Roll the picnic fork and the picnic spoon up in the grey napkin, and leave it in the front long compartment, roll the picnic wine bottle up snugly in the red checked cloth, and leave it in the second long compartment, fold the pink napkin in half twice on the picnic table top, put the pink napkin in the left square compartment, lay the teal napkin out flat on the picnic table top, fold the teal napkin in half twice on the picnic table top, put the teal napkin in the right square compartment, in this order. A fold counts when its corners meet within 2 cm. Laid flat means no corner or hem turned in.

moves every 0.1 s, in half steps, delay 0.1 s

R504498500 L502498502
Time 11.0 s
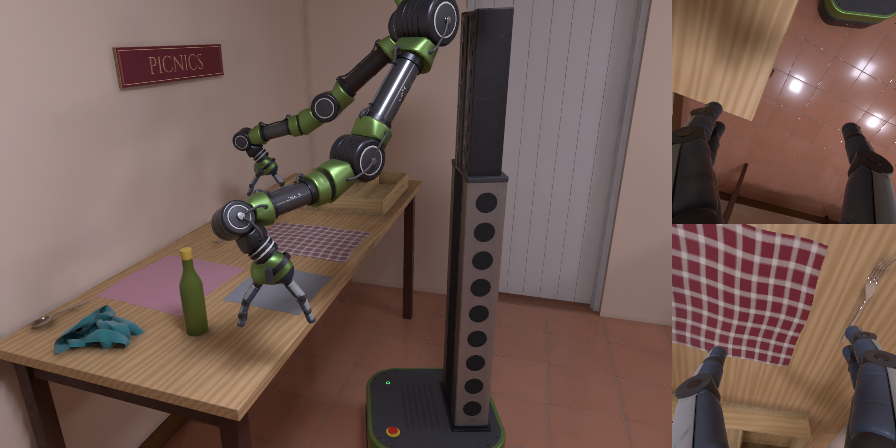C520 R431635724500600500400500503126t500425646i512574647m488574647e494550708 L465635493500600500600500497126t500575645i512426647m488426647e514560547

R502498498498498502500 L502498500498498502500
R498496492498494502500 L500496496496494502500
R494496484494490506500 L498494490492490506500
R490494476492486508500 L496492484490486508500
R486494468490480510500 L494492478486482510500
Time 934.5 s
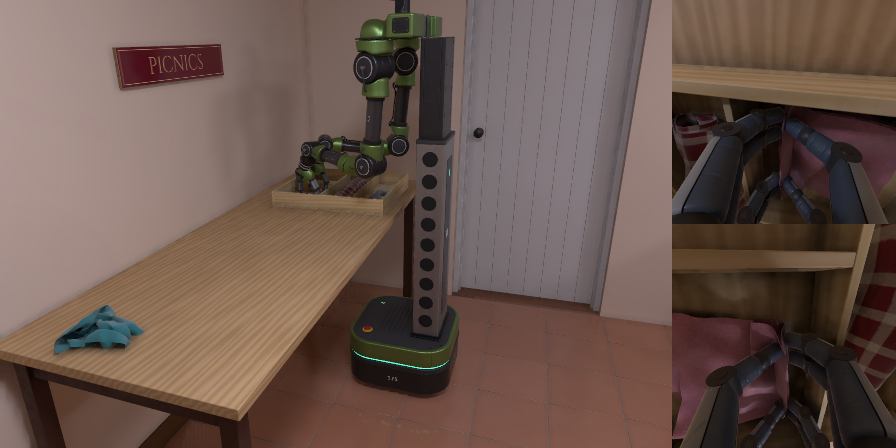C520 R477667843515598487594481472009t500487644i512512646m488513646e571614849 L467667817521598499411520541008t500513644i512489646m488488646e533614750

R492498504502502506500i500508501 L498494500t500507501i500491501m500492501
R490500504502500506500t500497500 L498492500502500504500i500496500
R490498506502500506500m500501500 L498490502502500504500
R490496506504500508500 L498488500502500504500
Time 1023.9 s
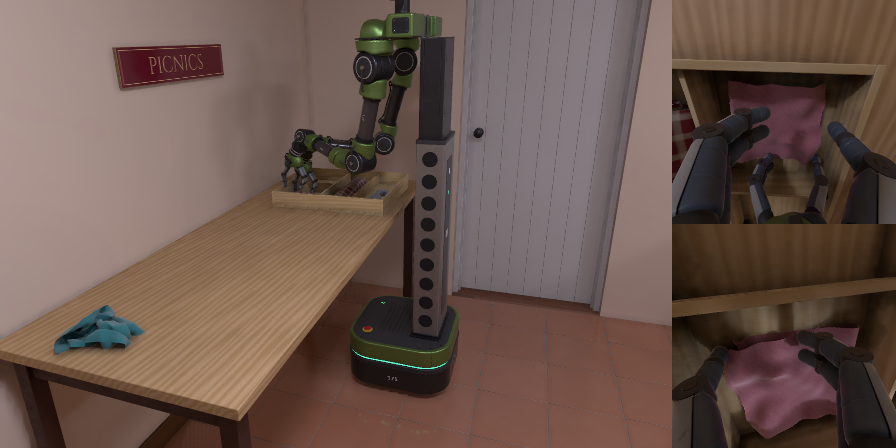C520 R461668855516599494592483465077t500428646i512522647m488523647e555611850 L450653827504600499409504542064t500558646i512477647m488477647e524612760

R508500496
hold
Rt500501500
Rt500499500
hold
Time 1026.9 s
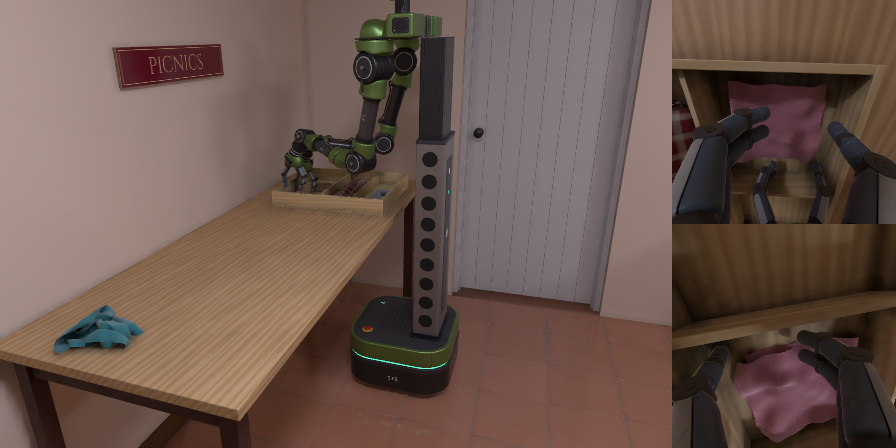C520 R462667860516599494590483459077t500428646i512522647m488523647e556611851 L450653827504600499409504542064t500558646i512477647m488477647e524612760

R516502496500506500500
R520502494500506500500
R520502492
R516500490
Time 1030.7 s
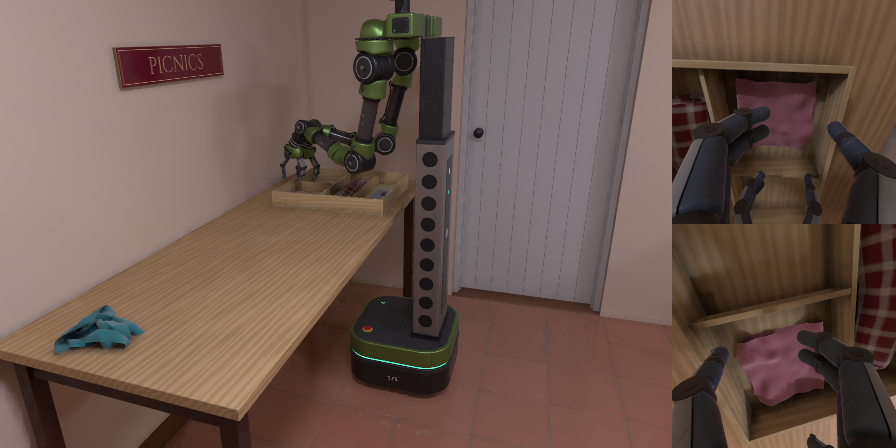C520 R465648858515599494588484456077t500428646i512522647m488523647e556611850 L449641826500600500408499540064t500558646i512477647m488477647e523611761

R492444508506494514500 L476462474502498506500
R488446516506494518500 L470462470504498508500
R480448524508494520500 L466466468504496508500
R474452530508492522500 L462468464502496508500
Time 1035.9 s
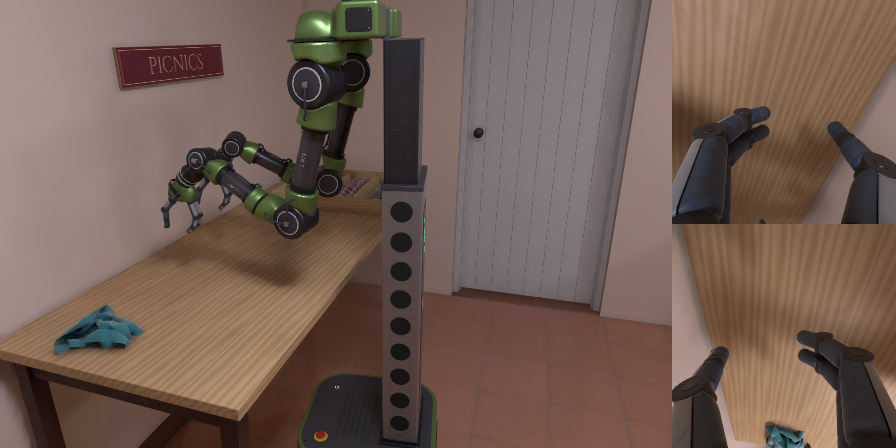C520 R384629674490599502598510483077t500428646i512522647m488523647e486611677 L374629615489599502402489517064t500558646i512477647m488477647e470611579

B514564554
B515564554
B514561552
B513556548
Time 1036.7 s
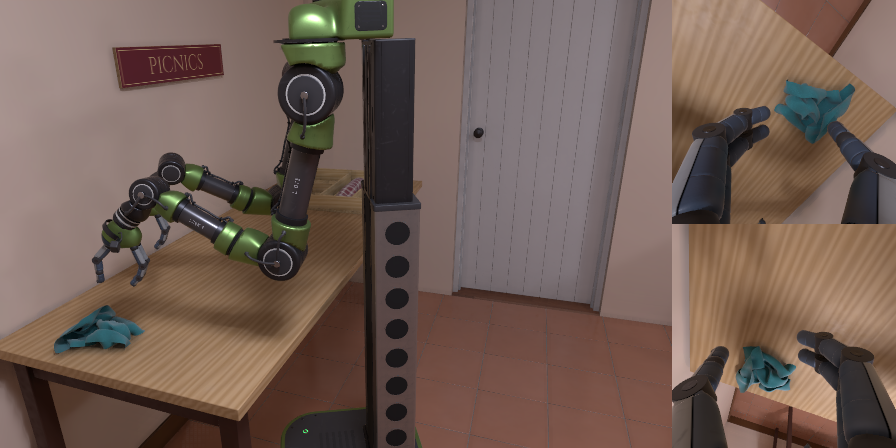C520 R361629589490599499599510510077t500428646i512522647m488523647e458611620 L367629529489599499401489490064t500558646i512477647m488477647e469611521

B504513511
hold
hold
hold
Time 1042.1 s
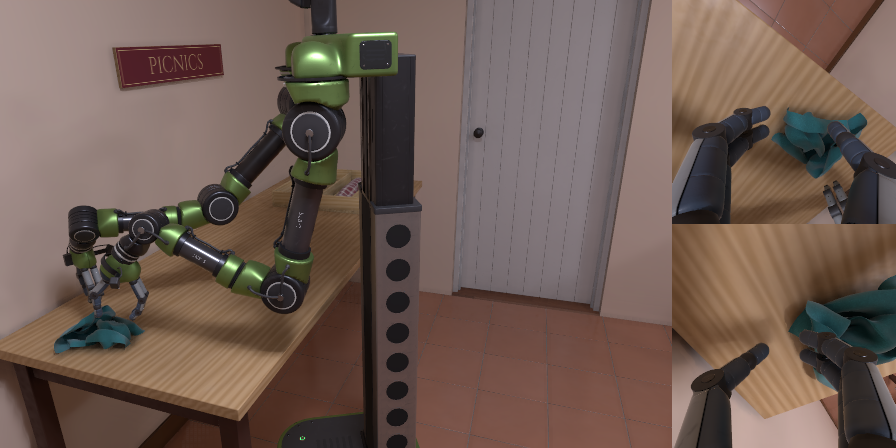C520 R324658570500600500573500432030t500476646i512524647m488523647e415601595 L368646524489599499401489488064t500558646i512477647m488477647e469629517

R492526498500490502500t500501500i500499500m500499500
R494526498500490500500t500506499i500495499m500495499
R498526498500488500500t500508498i500493499m500494499
R500526498500488500500t500502500i500498500m500498500
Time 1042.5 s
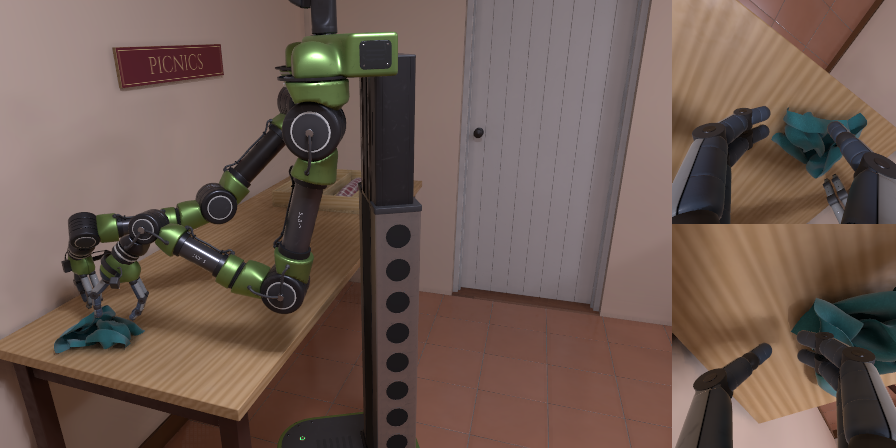C520 R322662569500600500577500436023t500481644i512521646m488520646e414600595 L368646524489599499401489488064t500558646i512477647m488477647e469629517

R504528498500488502500t500501500i500499500m500499500
R506528498500488502500t500503499i500497499m500497499
R508528498500488500500t500499500i500500501m500500501
R510524498500490500500t500503500i500497500m500498500
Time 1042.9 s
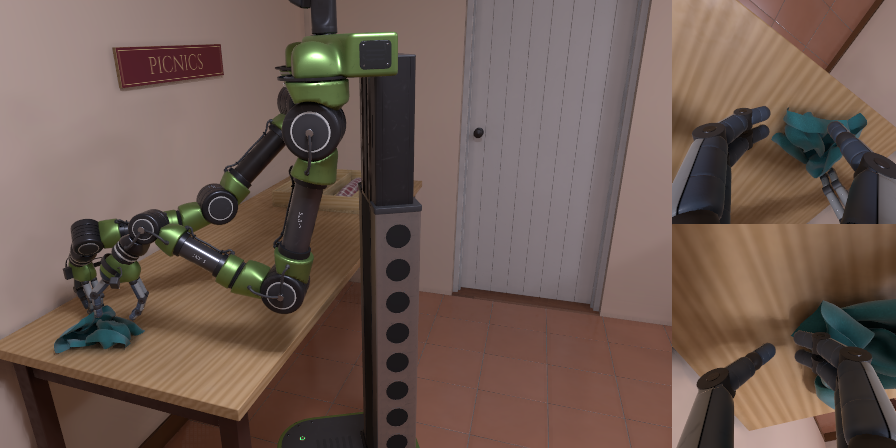C520 R323667569500600500581500442018t500483644i512518646m488518645e415601595 L368646524489599499401489488064t500558646i512477647m488477647e469629517

R512522496t500505499i500495499m500496499
R518518490498496500500t500497501i500501500m500501500
R522514486m500502501
R522508486t500494502i500504501
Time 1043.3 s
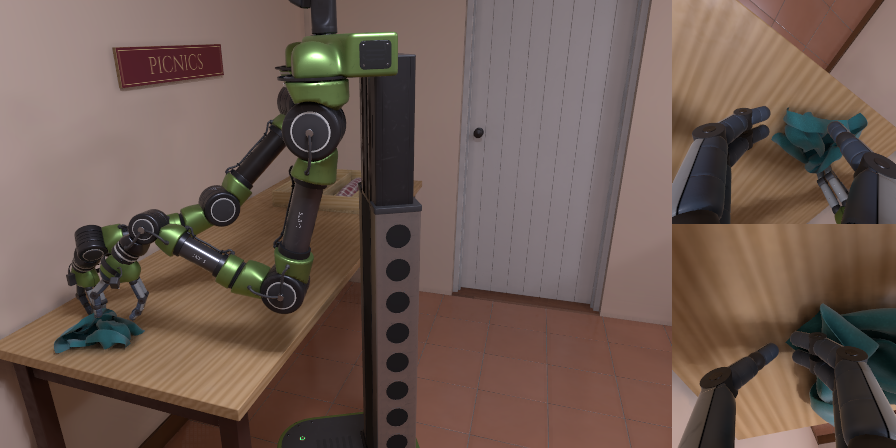C520 R325671567500600500583500444018t500482644i512517646m488518646e417603595 L368646524489599499401489488064t500558646i512477647m488477647e469629517

R520506490
R514502494
hold
hold
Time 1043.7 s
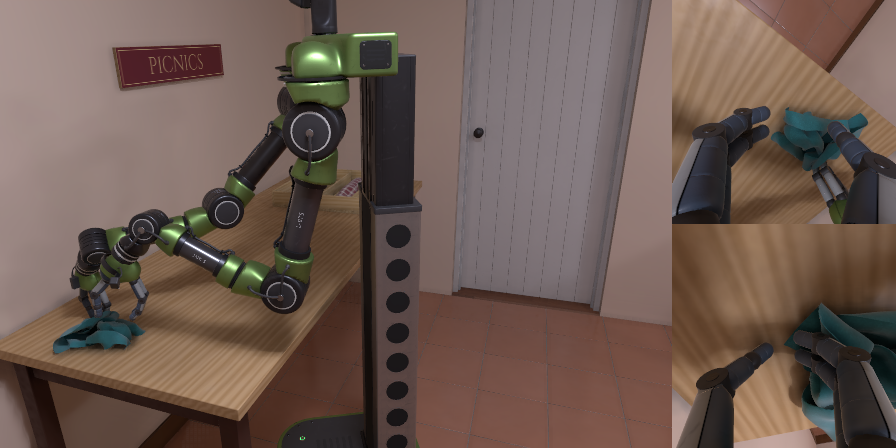C520 R327672566500600500583500444022t500479646i512519646m488519647e419605595 L368646524489599499401489488064t500558646i512477647m488477647e469629517

R502498500
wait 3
R502492500
R502486500
R502476502500498502500
R502470502
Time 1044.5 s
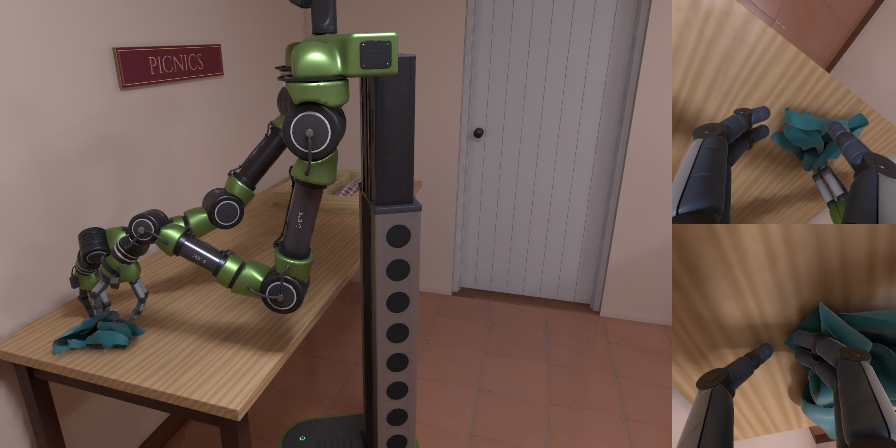C520 R327670566500600500583500444023t500479646i512519646m488519647e419605595 L368646524489599499401489488064t500558646i512477647m488477647e469629517

R502468502
R502472502502498500500
R504476500
R508482498502496500500
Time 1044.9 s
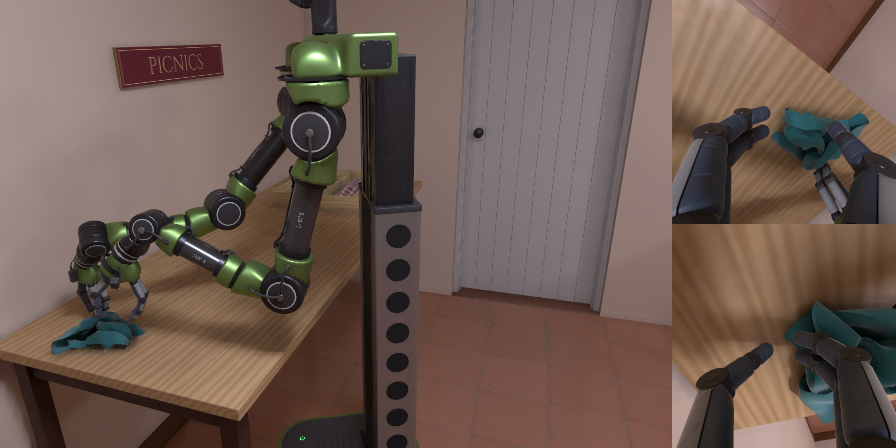C520 R327666566499600500584501445023t500479646i512519646m488519647e420605595 L368646524489599499401489488064t500558646i512477647m488477647e469629517

R516486496
R526492494500496500500
R524502494
R518512494500496500500
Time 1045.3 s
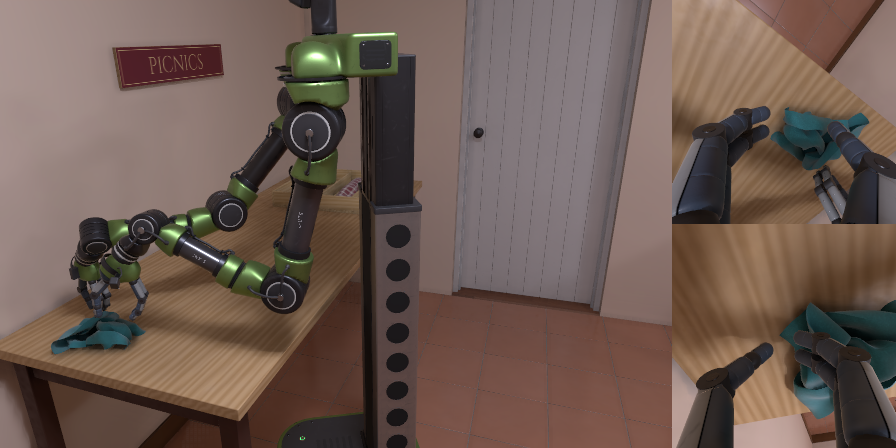C520 R330664565499600501585501447023t500479646i512519646m488519647e422608595 L368646524489599499401489488064t500558646i512477647m488477647e469629517

R510524498
R506528498
R504530500500498500500
R502526500
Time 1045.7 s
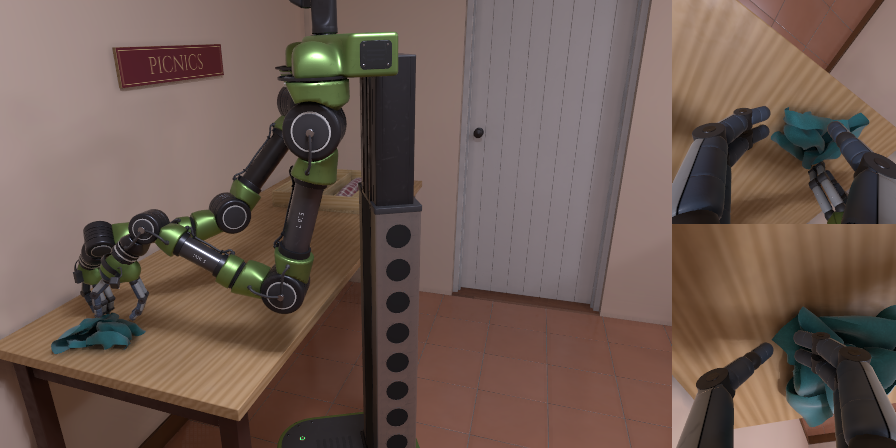C520 R331668564499600501586501448023t500479646i512519646m488519647e423608595 L368646524489599499401489488064t500558646i512477647m488477647e469629517

R502520500
R502514500
R502508500
hold
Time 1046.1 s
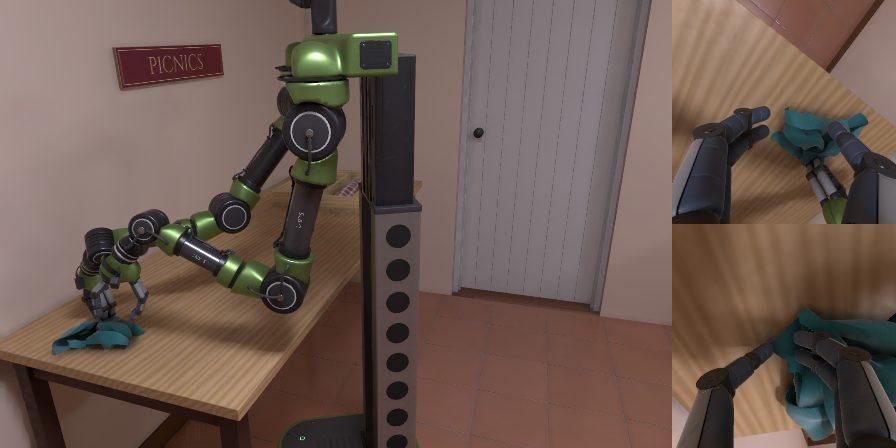C520 R331671564499600501586501449023t500479646i512519646m488519647e423608595 L368646524489599499401489488064t500558646i512477647m488477647e469629517

hold
R502500502
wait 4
R502502500m500501500
hold
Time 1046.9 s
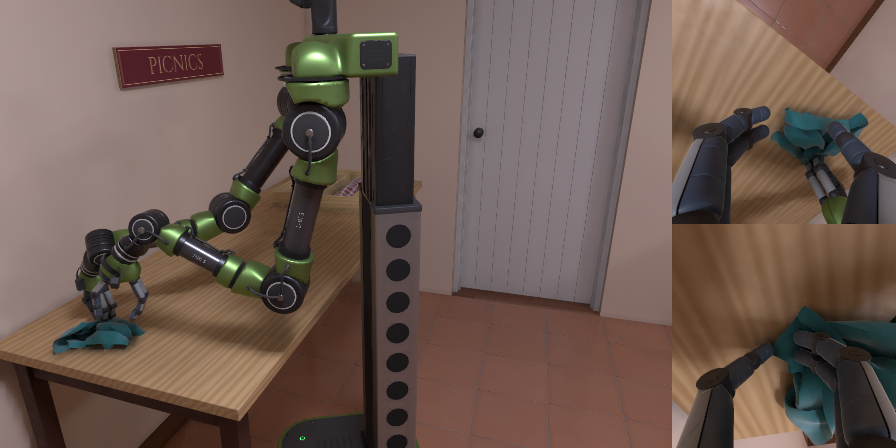C520 R331672564499600501586501449023t500479646i512519646m488519647e423608595 L368646524489599499401489488064t500558646i512477647m488477647e469629517

R502504500
hold
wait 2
Rt500505500i500496501m500497501
Rm500496501
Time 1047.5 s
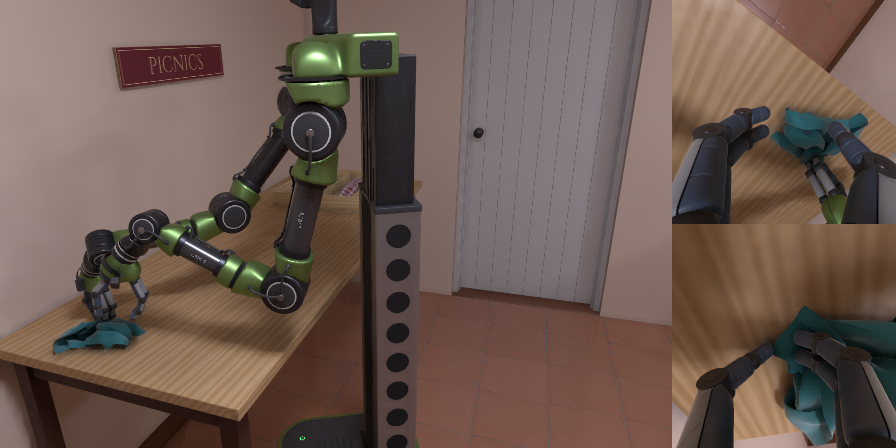C520 R331672564499600501586501449021t500480646i512519646m488519646e423608595 L368646524489599499401489488064t500558646i512477647m488477647e469628517

R502504502t500505500i500495500
Rt500505500i500494500m500495500
Rt500505500i500494500m500495500
Rt500505500i500494500m500495500
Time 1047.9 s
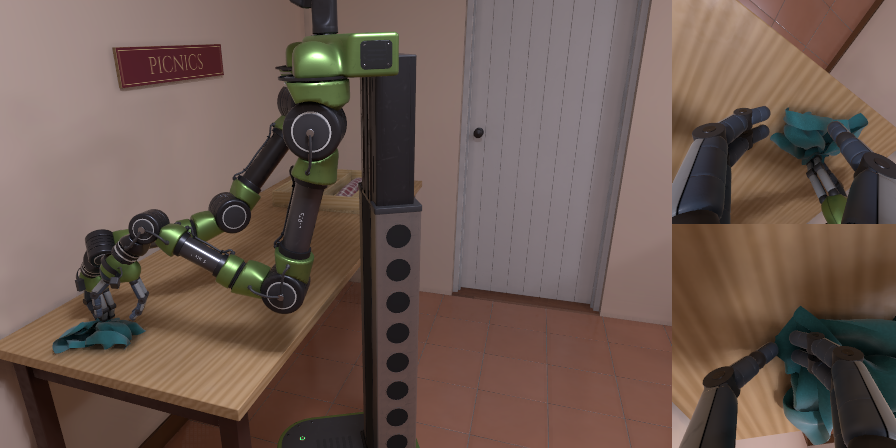C520 R331672564499600500586501449009t500487646i512513647m488513646e423608595 L368646524489599499401489488064t500558646i512477647m488477647e469628517

Rt500505500i500494500
Rt500505500i500494500m500496501
Rt500505500i500494500m500496501
Rt500506500i500493499m500495500
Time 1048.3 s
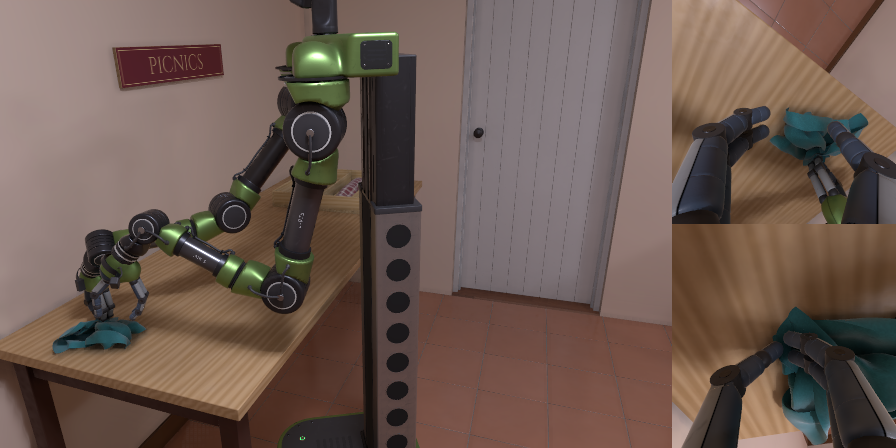C520 R331672564499600500586501449000t500492646i512507647m488510647e423608595 L368646524489599499401489488064t500558646i512477647m488477647e469628517

Rt500506500i500493499m500494500
R502504502t500504499i500497499m500498499
Rt500505497i500496498m500494498
Rt500509496i500493497m500491497
R502504502t500510496i500492497m500490497
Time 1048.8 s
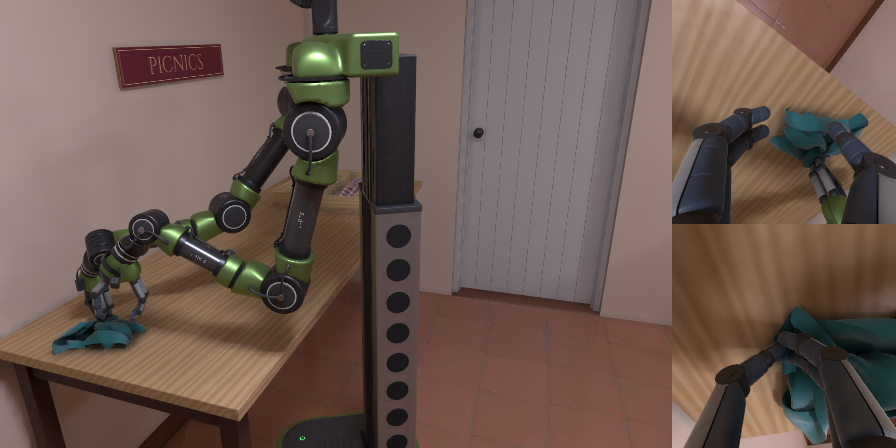C520 R331672564499600500586501449000t500495646i512502647m488509647e423608595 L368646524489599499401489488064t500558646i512477647m488477647e469628517

hold
Rt500509496
hold
R502498500
R502496502t500513493i500490495m500488495
R502492502t500514493m500487495
R502484502i500489495
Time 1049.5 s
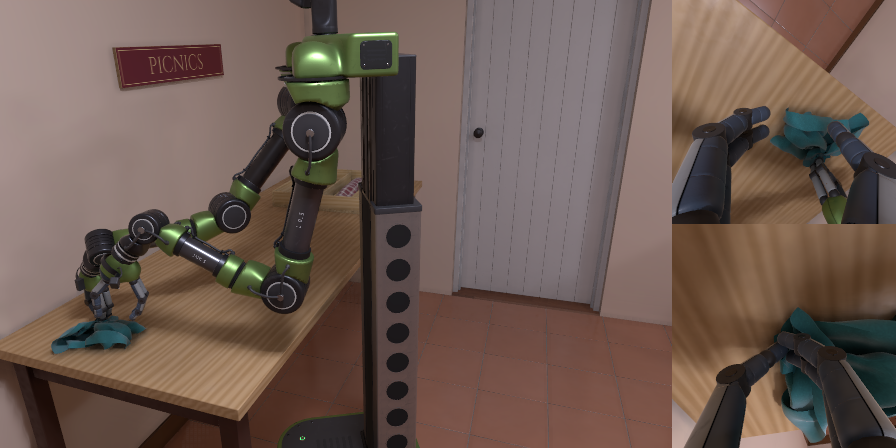C520 R331671564499600501586501449000t500496645i512502647m488508647e423608595 L368646524489599499401489488064t500558646i512477647m488477647e469629517

R502474502
R502468500
R500464502i500490495
R500464502
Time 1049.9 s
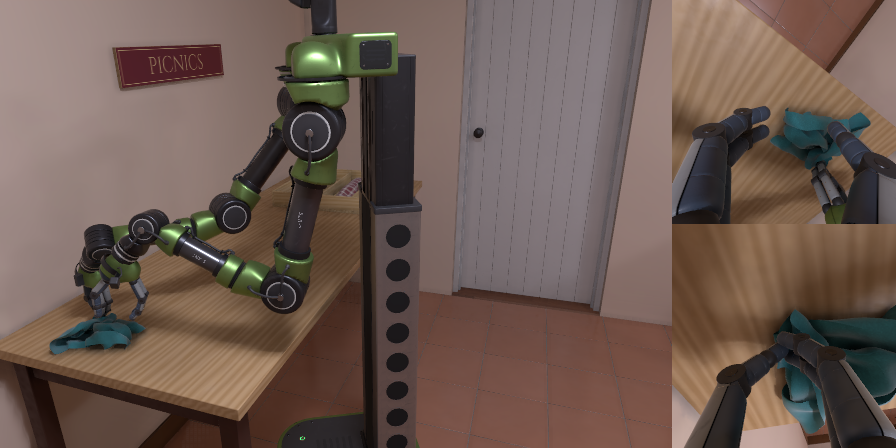C520 R331667564499600501586501449000t500496645i512501647m488507647e423608595 L368646524489599499401489488064t500558646i512477647m488477647e469629517

R500462502
R502466502
R502470502
R502480502
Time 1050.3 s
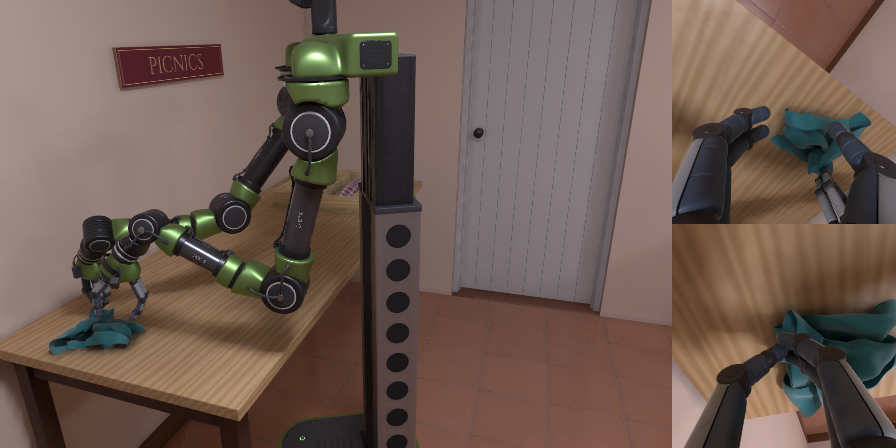C520 R331662564499600501586501449000t500497645i512501647m488506647e423608595 L368646524489599499401489488064t500558646i512477647m488477647e469629517

hold
R502494502
hold
hold
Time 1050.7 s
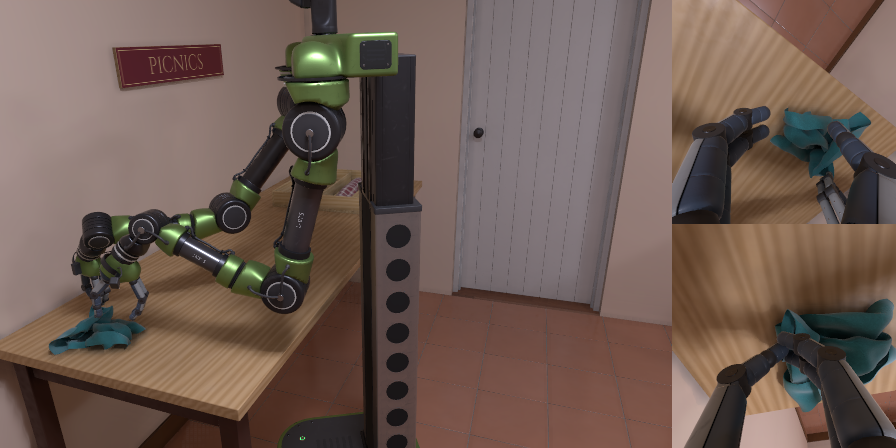C520 R331660564499600501586501449000t500497645i512501647m488506647e423608595 L368646524489599499401489488064t500558646i512477647m488477647e469629517

R502498500
hold
hold
R498500502
R494502504t500504496i500498497m500496497
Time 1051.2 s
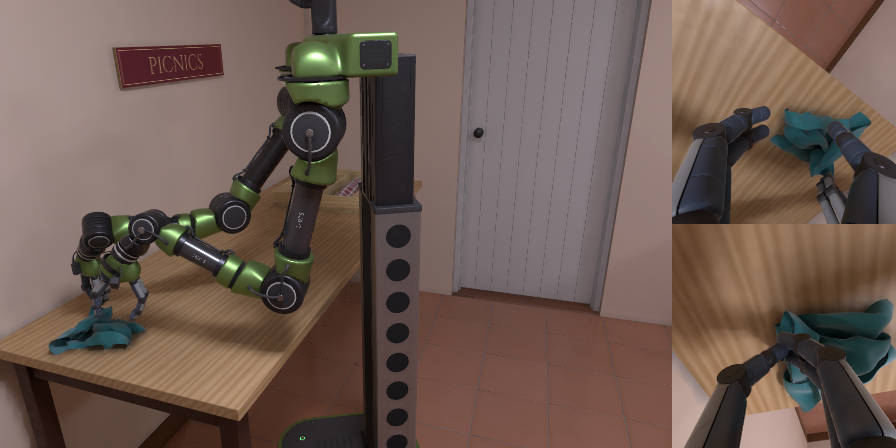C520 R331660564499600501586501449000t500497645i512501647m488506647e423608595 L368646524489599499401489488064t500558646i512477647m488477647e469629517

R492502504t500487500i500512500m500511499
R492502504t500479500i500526500m500516499
R492502504t500473501i500523501m500525500
R492502506i500521500
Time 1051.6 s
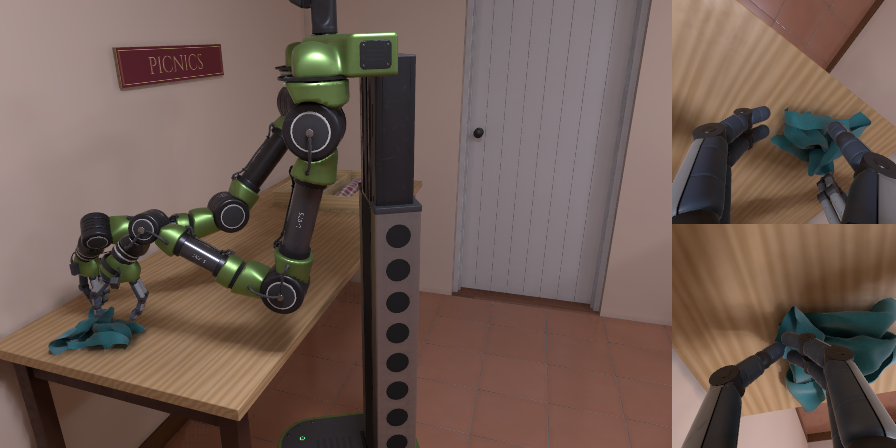C520 R329661565499600501586501449016t500483645i512516647m488516646e422607595 L368646524489599499401489488064t500558646i512477647m488477647e469629517

Rm500511500
R498500502m500504500
hold
hold
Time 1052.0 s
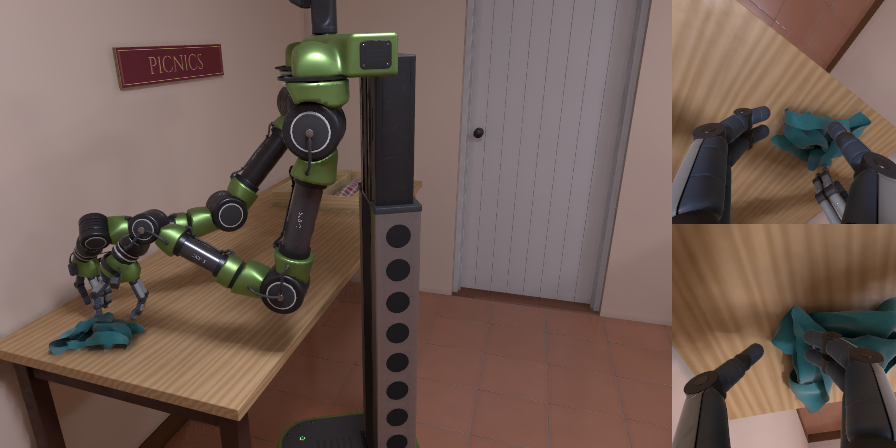C520 R328661565499600501586501449046t500468645i512531646m488531646e421607595 L368646524489599499401489488064t500558646i512477647m488477647e469629517

hold
R500498500500498498500t500508500i500492500m500492500
R496500498500496496500t500512500i500488500m500488500
R494504498500494494500t500512500i500488500
R494510498500494492500t500502500i500499500m500499500
R494516498500492492500t500506498i500496499m500496499
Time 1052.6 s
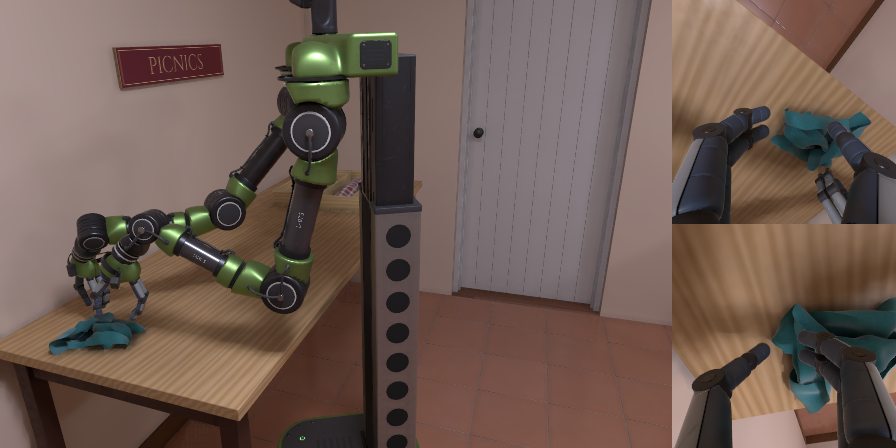C520 R327662565502600501587499451025t500479645i512521646m488521646e419604595 L368646524489599499401489488064t500558646i512477647m488477647e469629517

R494518498500492492500t500501500i500499500m500499500
R496518498498492492500t500506498i500494499m500495499
R500522498498492492500t500509497i500492498m500493498
R502526498500492494500t500500501i500498501m500498501
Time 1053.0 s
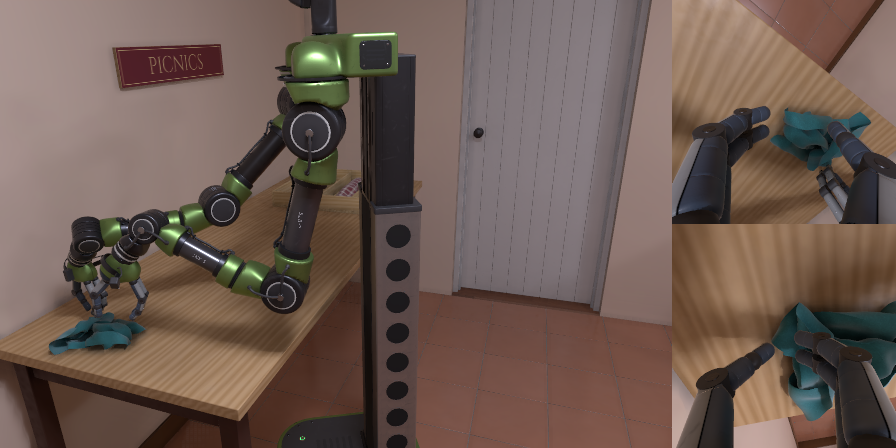C520 R326665564507600501589494455019t500482644i512518646m488518646e416601594 L368646524489599499401489488064t500558646i512477647m488477647e469629517

R506530498500492494500t500500501i500499500m500499500
R508530498t500496502i500502501m500502501
R508524498500496498500t500498501
R506516500t500498501m500501501
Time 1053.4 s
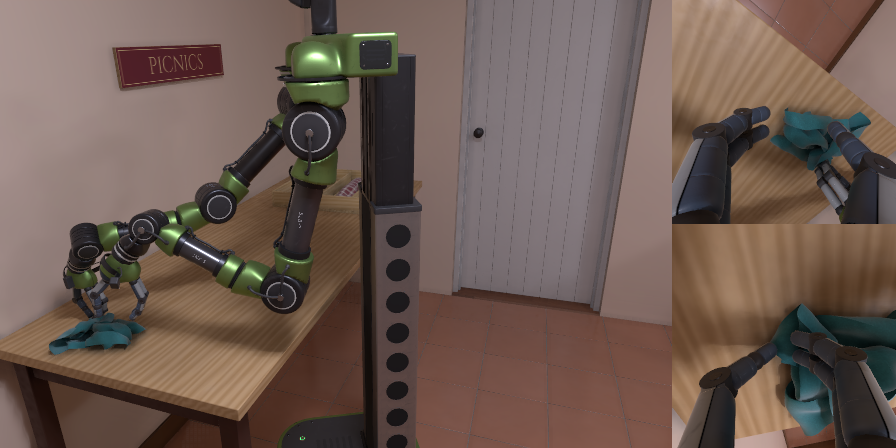C520 R327670564510599501590491458016t500483645i512516646m488517646e414600593 L368646524489599499401489488064t500558646i512477647m488477647e469629517

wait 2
Ri500501501
hold
Ri500501501
hold
R502502500i500501500
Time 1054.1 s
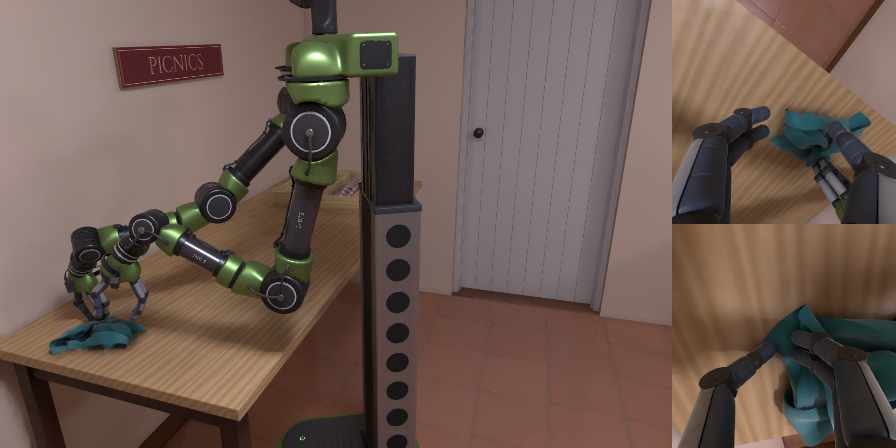C520 R327672564510599501591491459018t500482645i512517647m488517647e414600593 L368646524489599499401489488064t500558646i512477647m488477647e469629517

R502504500
hold
hold
R504502502
R504504502
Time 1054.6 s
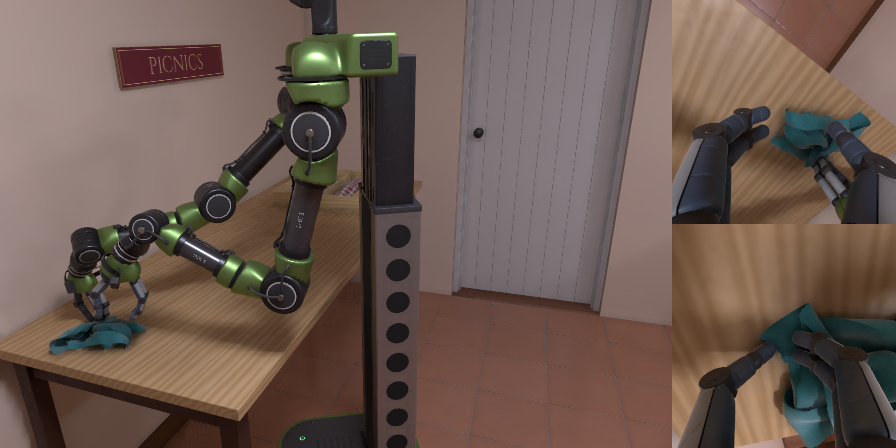C520 R327672564510599501591491459018t500482645i512518647m488517647e414599593 L368646524489599499401489488064t500558646i512477647m488477647e469629517

hold
hold
hold
R502490500t500498500i500501500m500502500
R504480500i500502500m500503500
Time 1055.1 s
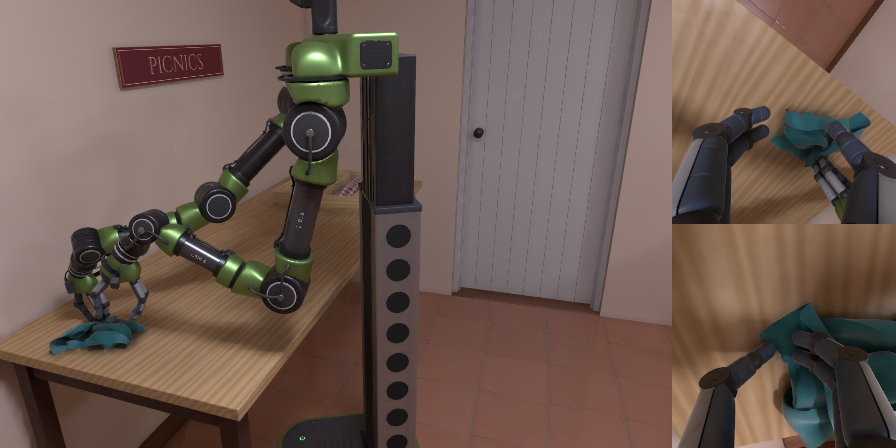C520 R327672564510599501591491459019t500482645i512518647m488517646e414599593 L368646524489599499401489488064t500558646i512477647m488477647e469629517

R502476500500502502500
R502478504500506502500i500501500
R502484506500512504500m500500501
R504490510500514504500i500499500m500499500
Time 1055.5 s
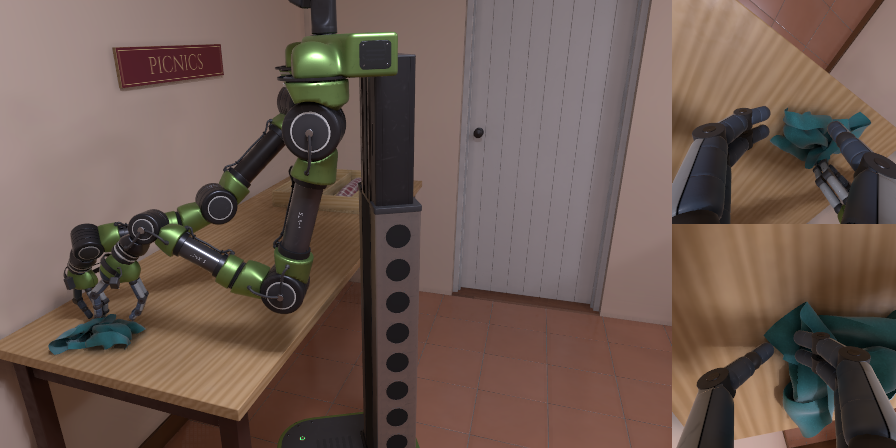C520 R327669564509600501590492456022t500480645i512519647m488520647e415601593 L368646524489599499401489488064t500558646i512477647m488477647e469629517

R506494512500516504500
R508496514502516504500
R508496514502518504500
R506498512502518504500
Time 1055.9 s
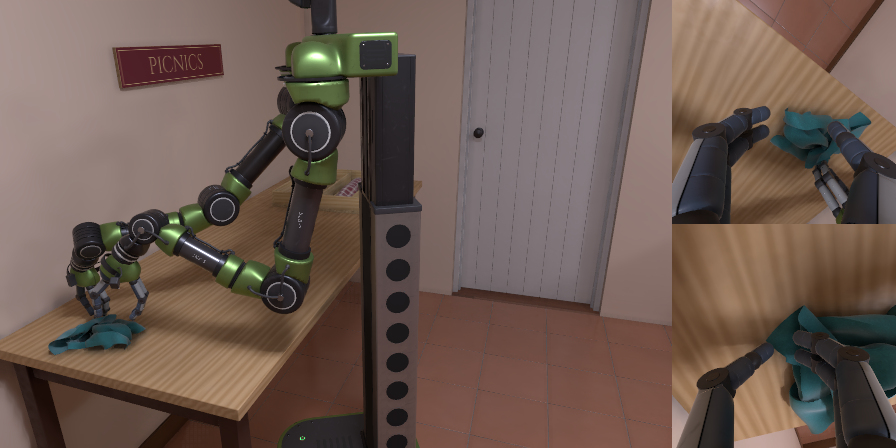C520 R328668566507600501585494448022t500480645i512518647m488519647e417602594 L368646524489599499401489488064t500558646i512477647m488477647e469629517

R504504508500514504500
R504512506500512504500
R504520502
R506524502
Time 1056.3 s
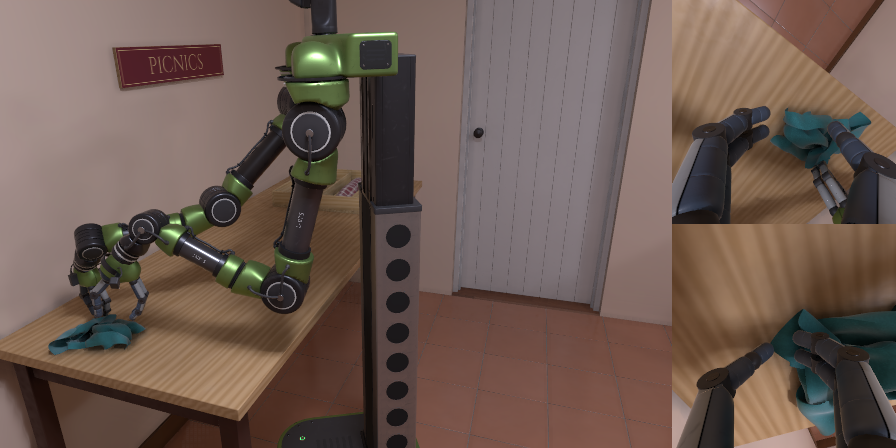C520 R328670567505600500581496442021t500480645i512518647m488519647e417603594 L368646524489599499401489488064t500558646i512477647m488477647e469629517

R504518500
hold
hold
hold
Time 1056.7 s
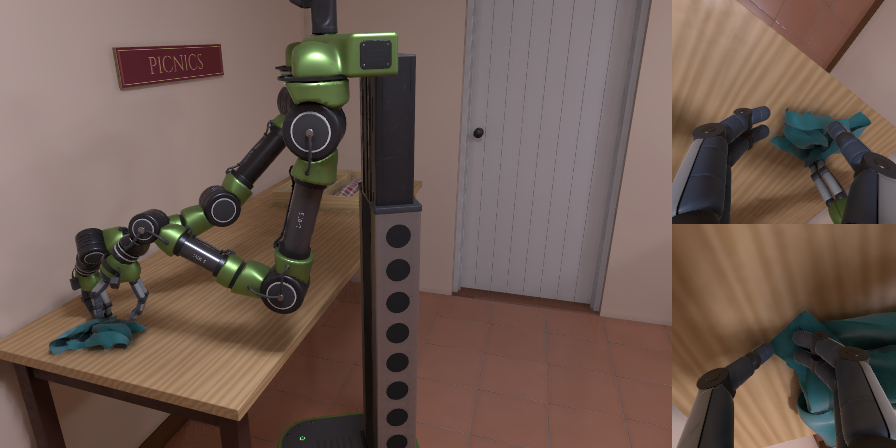C520 R328672567505600500581496442021t500480645i512518647m488518646e417602594 L368646524489599499401489488064t500558646i512477647m488477647e469628517

R502502502m500501501
R502504502
hold
hold
R502506502m500502501
hold
hold
Rm500502502
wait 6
Ri500493499m500493499
hold
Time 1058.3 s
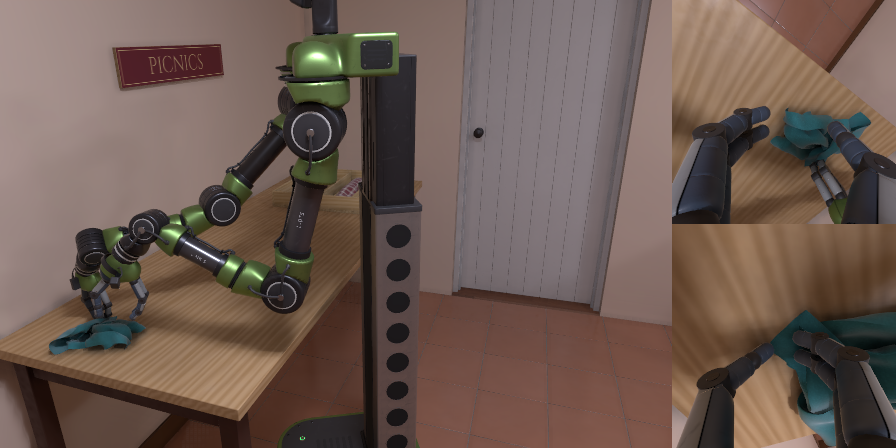C520 R328672567505600500581496442020t500480645i512517646m488518646e417602594 L368646524489599499401489488064t500558646i512477647m488477647e469628517

R504504502i500493498
Ri500493498m500494499
Ri500493498m500494499
Ri500494499m500494499
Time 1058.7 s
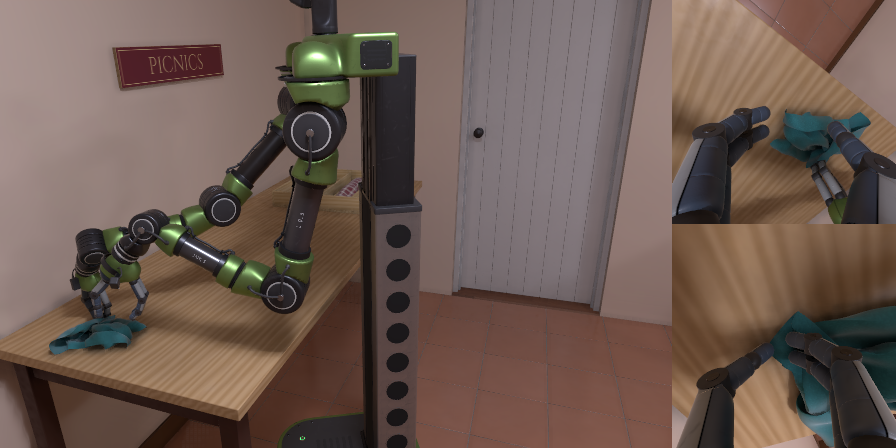C520 R328673567505600500581496442012t500480645i512508644m488510645e417602594 L368646524489599499401489488064t500558646i512477647m488477647e469629517

Ri500494498m500494498
Ri500496499m500494498
hold
hold
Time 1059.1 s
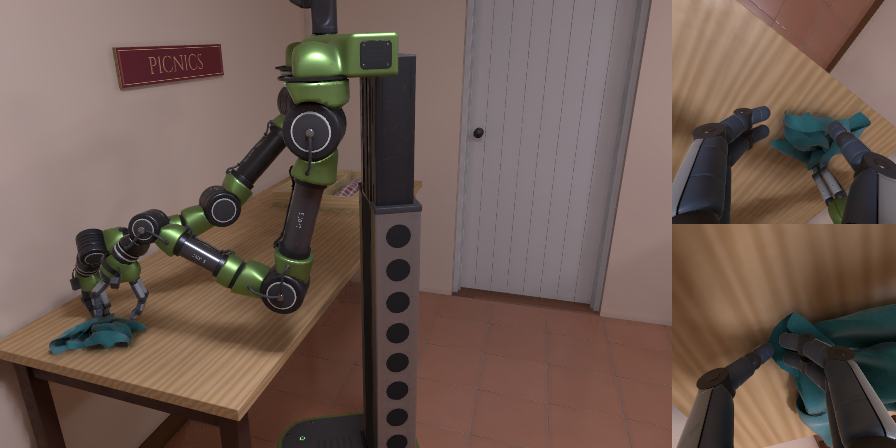C520 R328673567504600500581497441006t500480645i512503643m488504643e417603594 L368646524489599499401489488064t500558646i512477647m488477647e469629517

hold
Rm500499500
R504504500t500504501i500502504m500503504
hold
R504506500t500504500i500501503m500501503
Rt500506500i500496501m500498502
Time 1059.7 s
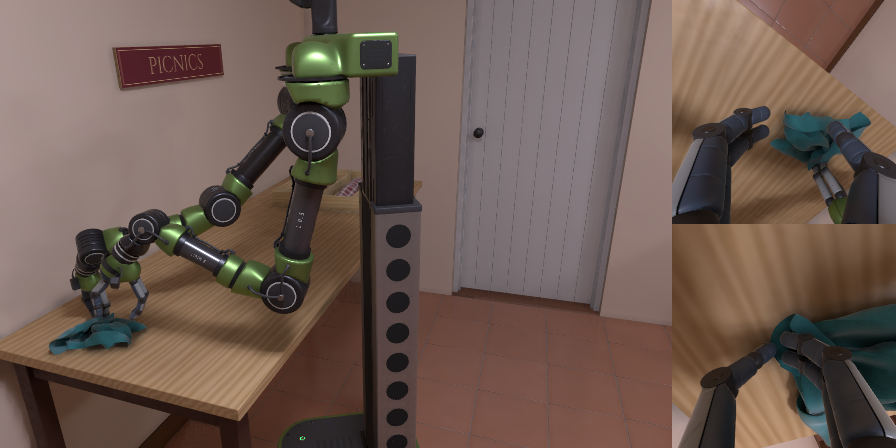C520 R328672567504600501581497441003t500484646i512505647m488504645e417602594 L368646524489599499401489488064t500558646i512477647m488477647e469628517

Rt500506500i500495500m500498501
Rm500497501
Rt500505500
Rt500506500
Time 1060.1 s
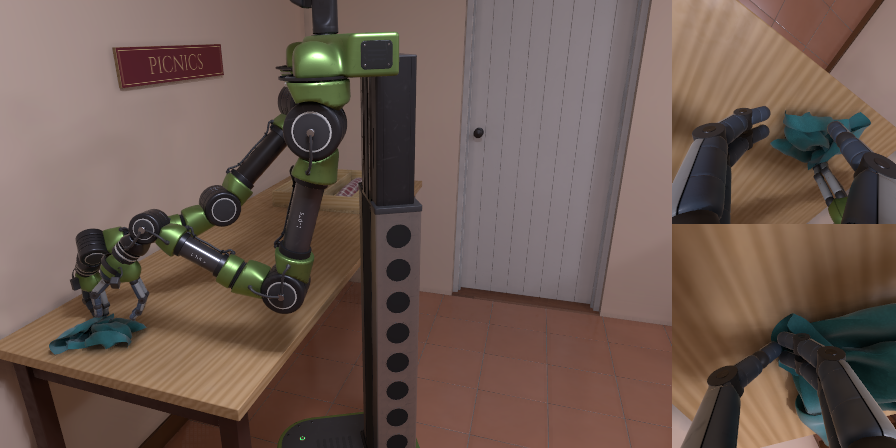C520 R328672566504600500581497441000t500490646i512501647m488501646e417602594 L368646524489599499401489488064t500558646i512477647m488477647e469628517

hold
R504506504t500507499
R504506502t500503499i500498499
Rt500506497i500495498m500497499
Rt500510495i500493496m500494497
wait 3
R504496502
R504492502
